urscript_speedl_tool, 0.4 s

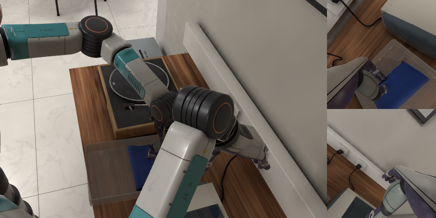R 181 533 368, 0 100 0, 95 0 30, 93, tips 15 -10 122, 21 103 119, 4 105 123, -13 105 119, -28 101 98. L 31 833 571, -57 82 -8, -81 -58 -10, 13, tips 15 -35 121, 21 -62 123, 4 -63 122, -12 -62 120, -28 -62 108. Camera 865, 5 72 69, 100 -7 0

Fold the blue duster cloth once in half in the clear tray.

speedl(in_tool([0.000, 0.000, 0.000, 0.00, 0.00, 0.00]), a=5) # right
rq_move(0) # right
set_thumb([0.000, 0.000, 0.000]) # right
set_index([0.000, 0.000, 0.000]) # right
set_middle([0.000, 0.000, 0.000]) # right
set_ring([0.000, 0.000, 0.000]) # right
set_little([0.000, 0.000, 0.000]) # right
speedl(in_tool([0.000, 0.001, -0.007, 0.01, 0.00, -0.01]), a=5) # left
rq_move(203) # left
set_thumb([0.001, -0.003, -0.002]) # left
set_index([0.000, 0.000, 0.000]) # left
set_middle([0.000, -0.003, 0.000]) # left
set_ring([0.000, -0.004, 0.000]) # left
set_little([0.000, -0.008, 0.001]) # left
